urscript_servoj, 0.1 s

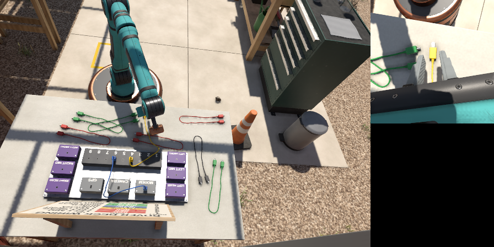R joints -33 6 102 0 102 1, 507 291 904, -43 -27 -86, -53 85 0, 29. Camera 1151 457 1889, -53 4 -85, -15 98 14
servoj([-0.5740, 0.1037, 1.7817, 0.0079, 1.7809, 0.0178])
rq_move(188)

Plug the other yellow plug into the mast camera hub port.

servoj([-0.5716, 0.1018, 1.8075, 0.0064, 1.7585, 0.0154])
rq_move(181)
